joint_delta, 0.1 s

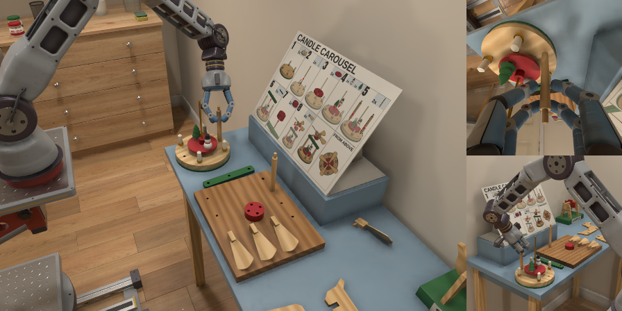R joints -8 40 93 -33 67 42, 854 -53 123, -16 -53 -83, 96 -27 -2, 19, tips 18 -17 147, 18 18 146, -18 11 144, -18 -10 144. Torso joints 380. Base. Camera 508 -951 727, 32 72 -62, 91 -41 0

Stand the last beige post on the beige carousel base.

R500500500500500500513t500493500i500506500m500512502r500488502
